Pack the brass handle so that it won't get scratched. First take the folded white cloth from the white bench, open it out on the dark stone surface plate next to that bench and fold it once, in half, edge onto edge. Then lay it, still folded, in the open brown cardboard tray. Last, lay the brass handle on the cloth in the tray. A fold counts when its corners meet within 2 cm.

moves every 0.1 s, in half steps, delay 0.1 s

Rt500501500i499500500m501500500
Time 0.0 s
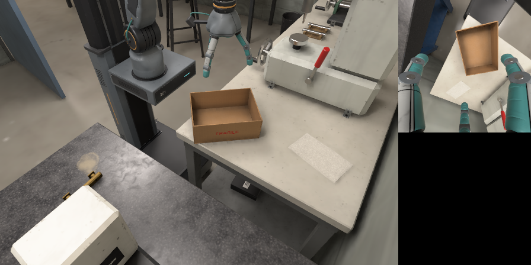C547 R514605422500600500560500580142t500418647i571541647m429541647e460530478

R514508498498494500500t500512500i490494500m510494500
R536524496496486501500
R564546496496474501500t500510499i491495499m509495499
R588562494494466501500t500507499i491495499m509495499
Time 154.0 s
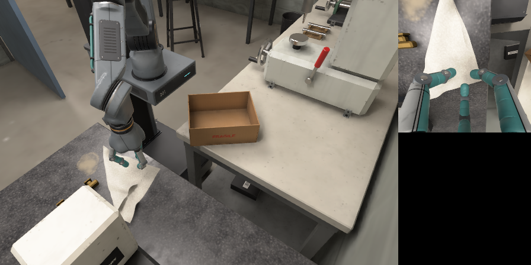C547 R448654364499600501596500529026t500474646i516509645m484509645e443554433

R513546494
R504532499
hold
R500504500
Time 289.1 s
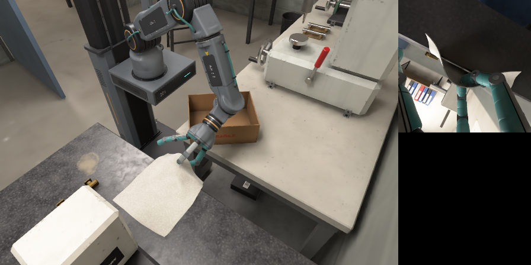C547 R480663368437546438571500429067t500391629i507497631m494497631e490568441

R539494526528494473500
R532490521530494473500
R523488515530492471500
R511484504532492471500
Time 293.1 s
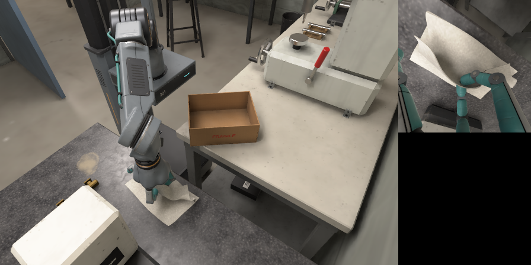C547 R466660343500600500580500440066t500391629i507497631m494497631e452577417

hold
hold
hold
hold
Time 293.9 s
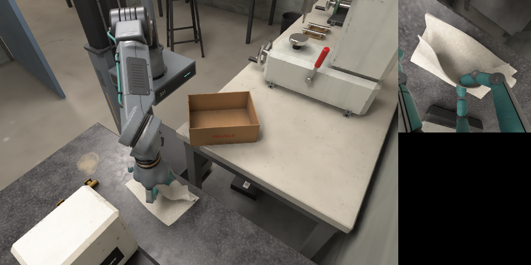C547 R466660343500600500579500438066t500391629i507497631m494497631e452576418

R503486518500518500500
R503488520500518500500
R503486520500520500500
R503486518500520500500
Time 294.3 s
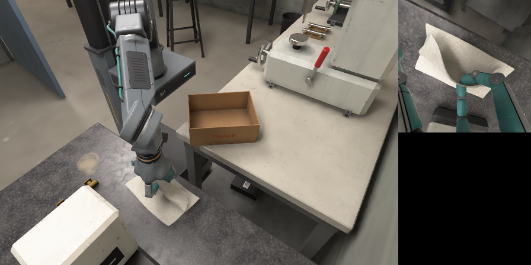C547 R466658346500600500572500431066t500391629i507497631m494497631e452572420

R503488518500518500500
R502488514500514500500m513499491
R502492510
hold
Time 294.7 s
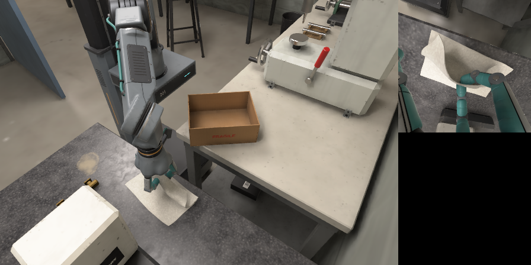C547 R467656348500600500565500424067t500391629i507497631m494497631e453569422

R501496504500502500500
hold
R500498502
hold
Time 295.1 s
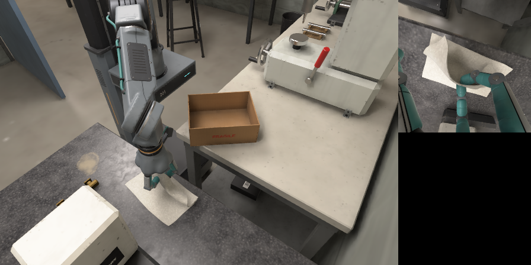C547 R467656349500600500563500422067t500391629i507497631m494496631e453568423

hold
R495504495500496500500
R490510487500492500500
R485518482502488500500
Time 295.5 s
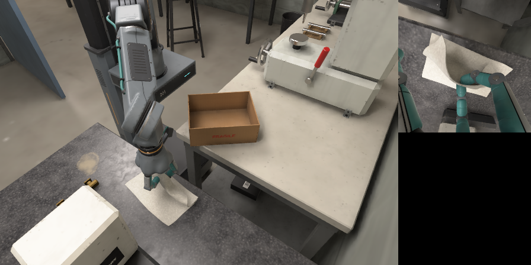C547 R467656349500600500563500423067t500391629i507497631m494496631e453568422

R483522480502488500500
R483524480500490500500
R485524482500492500500
R487522484
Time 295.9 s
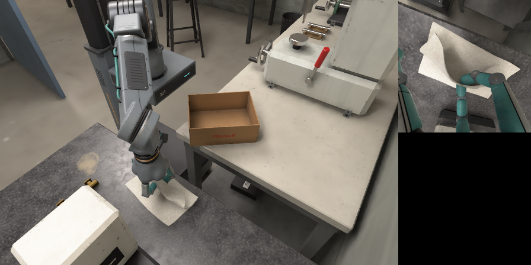C547 R464660346500600501568501427067t500391629i507497631m494496631e451573419

R490522487
R493514491
hold
hold
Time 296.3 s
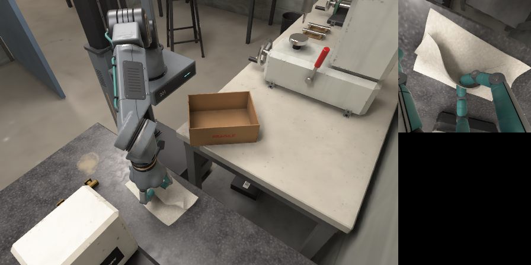C547 R463663343500600501570501428067t500391629i507497631m494497631e451577417

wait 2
Rt500499499i488500494m512500494
Rt500497497i495504503m496509507
Rm491512508
Ri496503503m490512508
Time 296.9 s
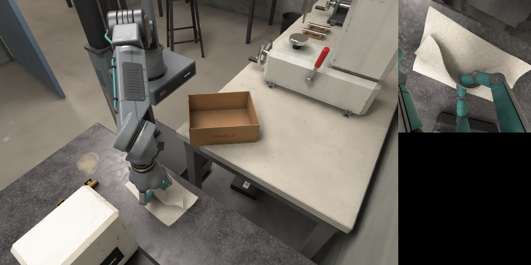C547 R462664343500600501570501428067t500390628i507499633m493498633e451577417

Ri499501503m488511507
Ri501501504m486509506
Ri503502504m485509505
Ri503502504m485509503
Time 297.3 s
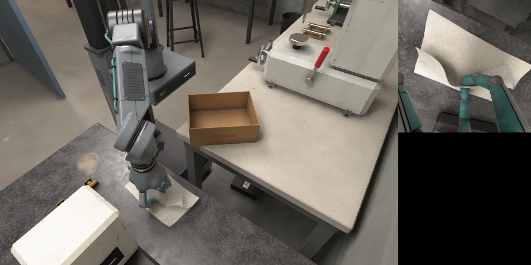C547 R462664343500600501570500428079t500388626i504502638m478513643e451577417

Ri503502504m485509502
Ri503502504m484509501
Ri503502504m485508500
Ri503502503
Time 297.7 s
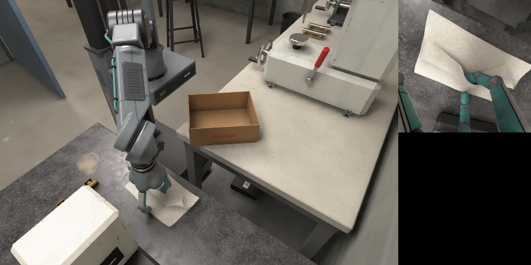C547 R462664343500600501570500428096t500388626i508505643m460523647e451577417

Rm495503500
Ri501501501
hold
R498498498
R491496493
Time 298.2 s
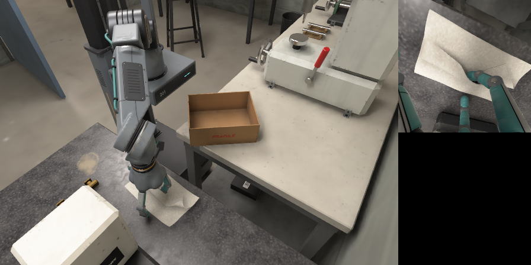C547 R462664343500600501570500428106t500388626i511507646m450529647e451577417

R484494486
R479494481
R476496477
R476496477
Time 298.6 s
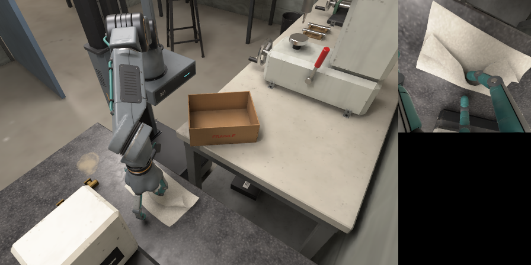C547 R460663340500600501570500428106t500388626i511507646m450529647e449579416

R479498481
hold
hold
hold
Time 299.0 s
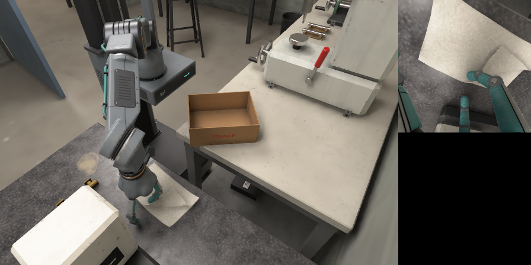C547 R457663337500600501570500428106t500388626i511507646m450529647e448583414

hold
R499482504
R499466508
R498456512
R498458512
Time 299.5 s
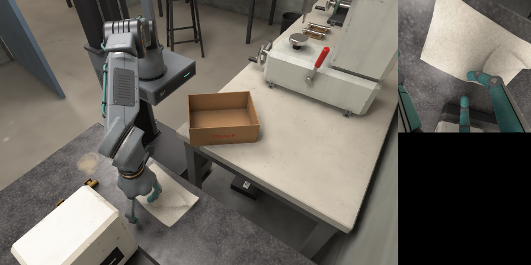C547 R456661338500600501570500428106t500388626i511507646m450529647e447582414

R497468509
R499482506
hold
hold
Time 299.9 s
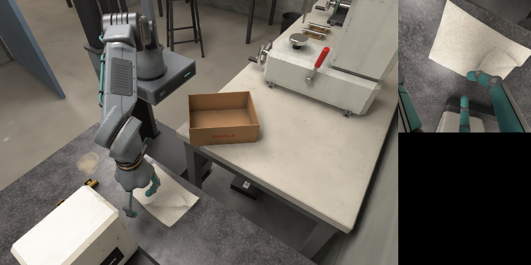C547 R456656339500600501570500428106t500388626i511507646m450529647e447578416

hold
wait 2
Rt500509508i507504499m514492500
Rt500520515
Rt500522515i507504499
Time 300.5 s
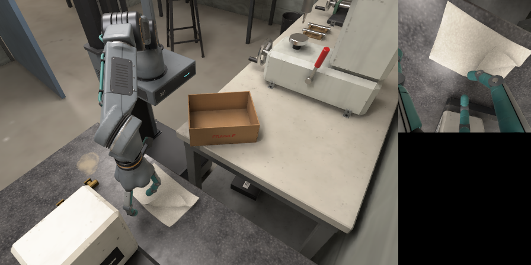C547 R456656339500600501570501428100t500393631i514508646m457525647e447578416

Rt500523512i510505501
Rt500525510i511506501
Rt500527508i511506501
Rt500524505i511506501
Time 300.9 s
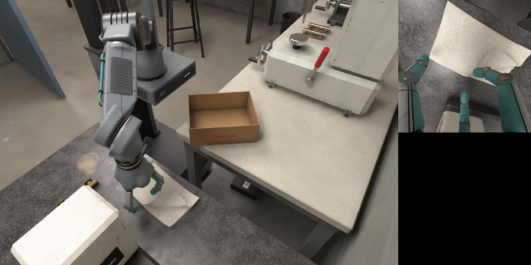C547 R456656339500600501570500428082t500425648i525515646m464521647e447578416

Rt500518501i509505500
Rt500513499
Rt500510498
Rt500510497i501501500
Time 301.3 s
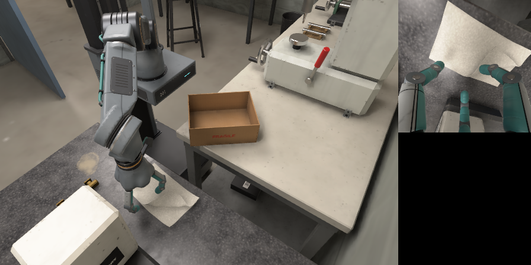C547 R456656339500600501570500428073t500449650i535520646m464521647e447578416

Rt500510497
hold
hold
R502498500493498493500
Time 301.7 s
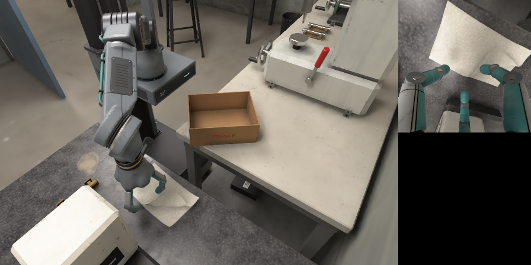C547 R456656339500600501570500428066t500460647i536521646m464521647e447578416

R506498499486496486500
R508496499478492477500
R512498498473490470500
R512496496470488466500
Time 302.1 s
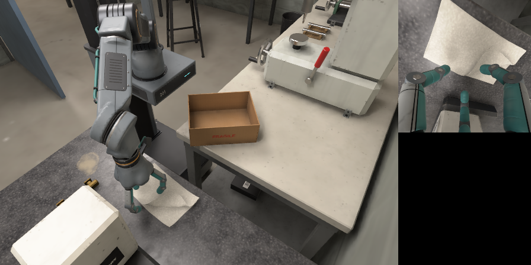C547 R457656339508599493571489431066t500460647i536521646m464521647e445574418

R512496496470488466500
R511496494468488467500
R511498494470488466500
R513504492473490470500
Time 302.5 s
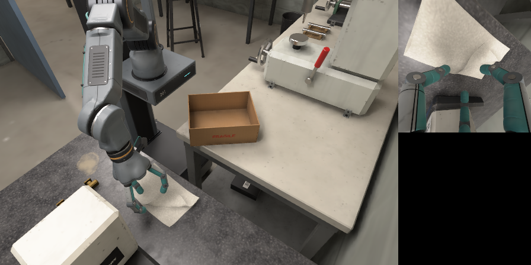C547 R460655337528593478572464440066t500460647i536521646m464521647e441566423

R517508489476492473500
R520512487483494482500
R524514484
R524510484
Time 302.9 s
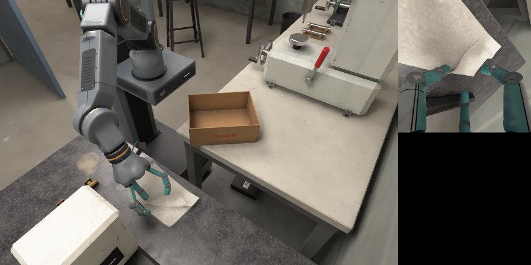C547 R463657335541585469568448449066t500460647i536521646m464521647e437564424

R526504484
R526500486
R526498488
R527498490
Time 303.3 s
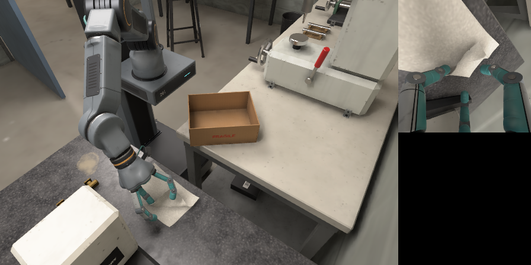C547 R468658332542585468568447449066t500460647i536521646m464521647e439567422

R527496490
R527498492
R525498494
R518498497
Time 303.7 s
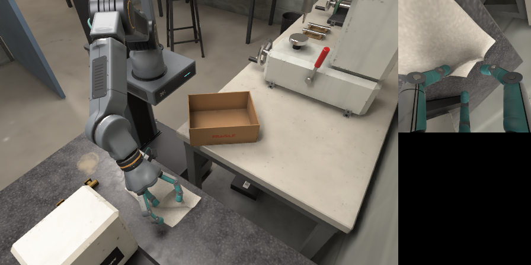C547 R472658330542585468568447449066t500460647i536521646m464521647e441569421

hold
hold
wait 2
R511494502
R523492502
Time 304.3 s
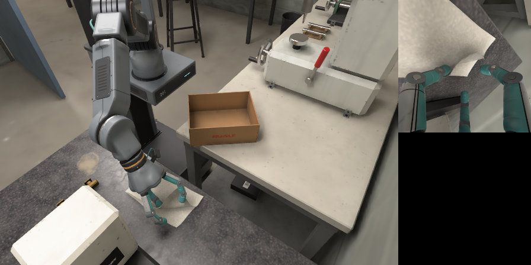C547 R474658330542585468568447449066t500460647i536521646m464521647e442569420

R533492501
R536494498500502500500
R533496491500508500500
R528498485500514500500
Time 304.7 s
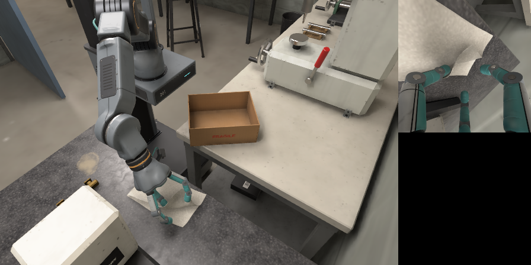C547 R478657330542585468568447449066t500460647i536521646m464521647e445569421

R520500483500518500500
R513500482500520502500
R505498481502522502500
R505498481502522502500
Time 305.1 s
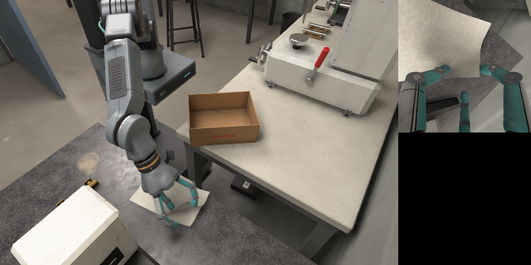C547 R482657327539585465563447443066t500460647i536521646m464521647e448571420

R503500479502522502500
R502500477500522502500
R502500475500522502500
R504498471500520502500
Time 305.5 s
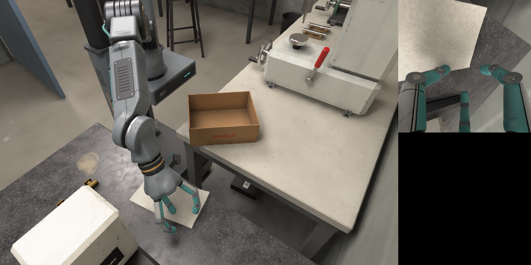C547 R482657323534586462556449435066t500460647i536521646m464521647e450573419

R503500467500514500500
R503500465500510500500
R503500465
R501500469
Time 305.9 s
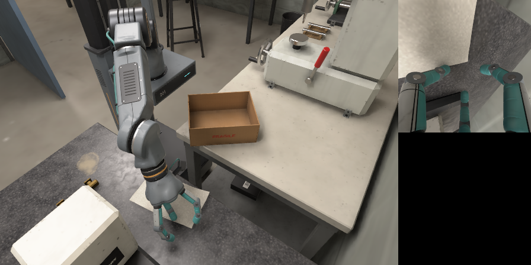C547 R482658318530586459550450430066t500460647i536521646m464521647e451577417

R501500480500500500500
hold
hold
hold
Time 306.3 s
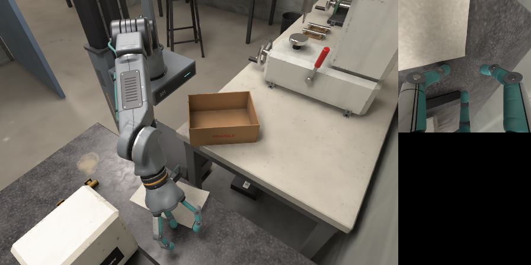C547 R483658314529586459550450429066t500460647i536521646m464521647e452582415

hold
R497478517502502502500t500496500i502501500m498501500
R494462529506506501500
R491460544513516504500i502501500
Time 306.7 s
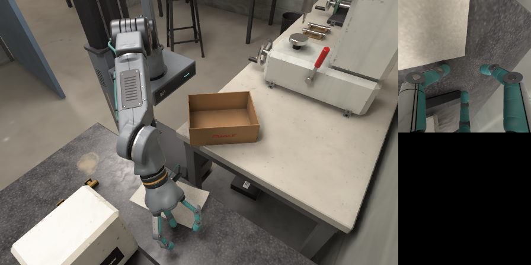C547 R482657315529587459549450429068t500458647i536521646m463521647e452582415

R486472551521524505500
R484486553528532508500
R482496555530534509500
R480498554532536509500
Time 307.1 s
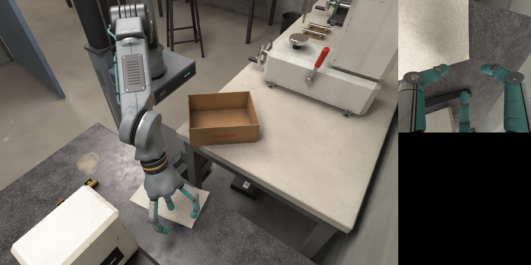C547 R480653323521592466540460417071t500457647i538522646m462522647e452575419

R480500554532536509500
R480500554532536509500
R482502553532534509500
R483506549530532509500
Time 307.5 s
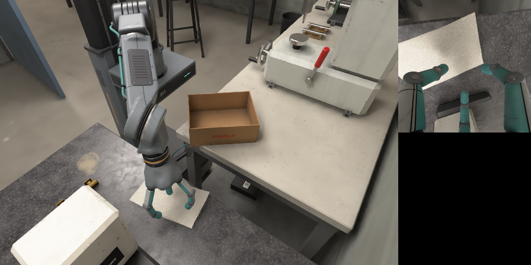C547 R476653332511597480523478405071t500457647i538522646m462522647e454573420

R487514545528532508500
R490524538524530508500
R491532532519526507500
R494536523515522508500
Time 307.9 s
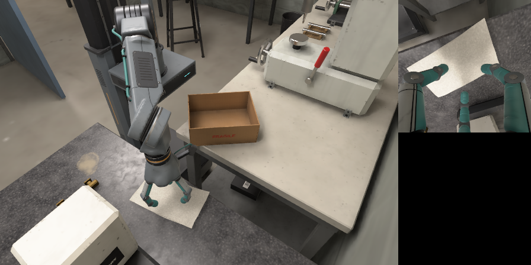C547 R474656339504600493507493400071t500457647i538522646m462522647e455575419

R495534519511518506500
R498524512509512505500
hold
hold
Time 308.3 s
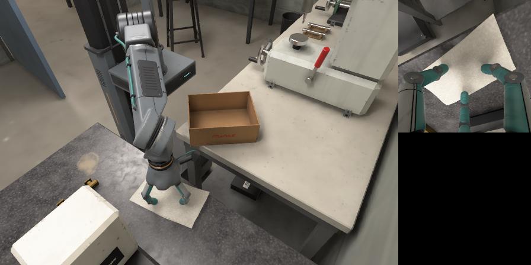C547 R473662342500600500497500400071t500457647i538522646m462522647e456579417

hold
hold
R498500502
R498504502
R500508502
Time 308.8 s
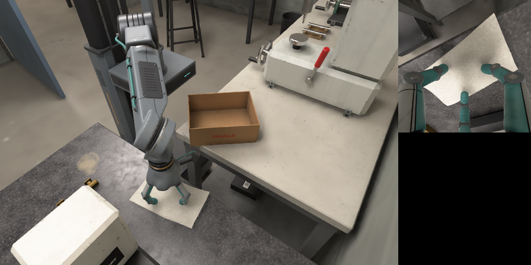C547 R473662342500600500497500400071t500457647i538522646m462522647e456579417

R500510500
R500510500
R500510502
R500510502
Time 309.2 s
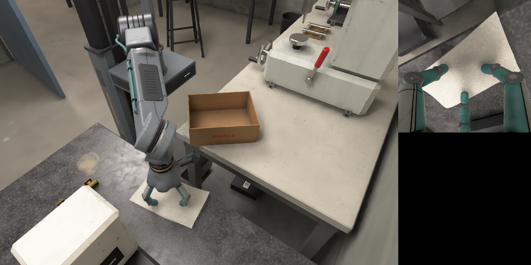C547 R473664342500600500497500400071t500457647i538522646m462522647e456580416

R500498502
hold
hold
hold
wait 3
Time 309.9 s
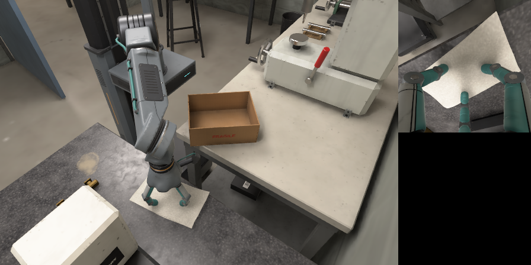C547 R473664342500600500497500400071t500457647i538522646m462522646e456580416

R498502502
R498506502
R500508502
R500510502
hold
Rm500500501
Rt500499499
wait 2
Rm499500501
R500510502502496500500t500500501i500501501
R500510502502486500500m499501502
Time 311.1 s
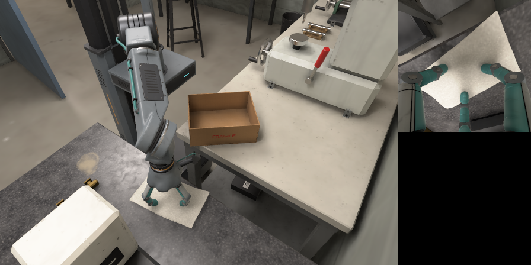C547 R473664342500600499497499400072t500456646i538522646m462522646e457580417

R500510502502476500500
R499512504502466500500
R501512504502462498500
R501512504502458498500i502499501
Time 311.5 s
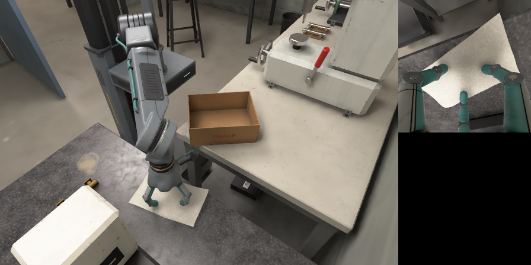C547 R473664342499600499510499401072t500456647i537523647m461520647e457580417

R501512504502456498500m500504501
R501512504502456500500i502498500m501505501
R501512504502456500500i503498500
R501512504504456499500m501505501
